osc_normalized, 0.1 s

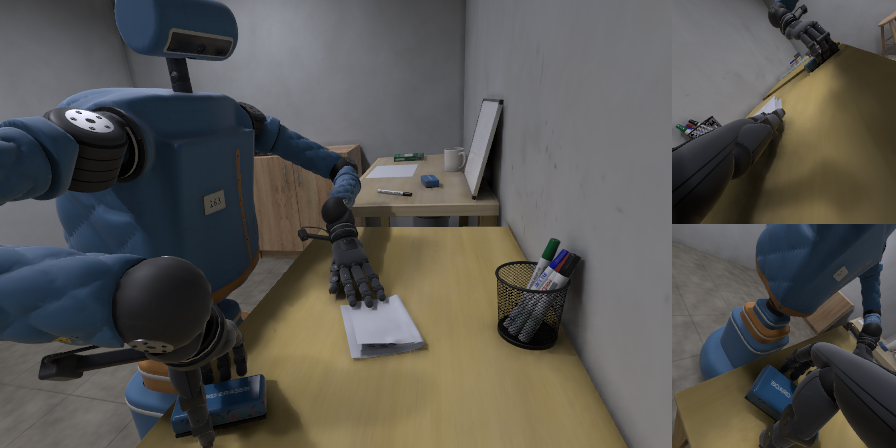R 350 -398 774, 0 0 -100, -44 90 0, 78, tips 17 0 123, 28 94 125, 6 94 125, -17 94 121. L 445 -55 710, 14 -28 -95, -44 84 -31, 28, tips 58 -103 74, 33 -143 97, 6 -153 101, -22 -144 97. Camera 615 -683 1100, -27 91 -32, 96 26 -9

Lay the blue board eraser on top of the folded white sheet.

[0.000, 0.000, 0.000, 0.000, 0.000, 0.000, -0.41, 0.001, 0.006, 0.000, 0.000, 0.000, 0.000, 0.000, 0.000, 0.000, 0.000, -0.011, 0.000, 0.000, 0.000, 0.000, 0.000, 0.000, 0.000, 0.46, 0.000, 0.000, 0.000, 0.000, 0.000, 0.000, 0.000, 0.006, 0.003, 0.000, 0.000, 0.000]
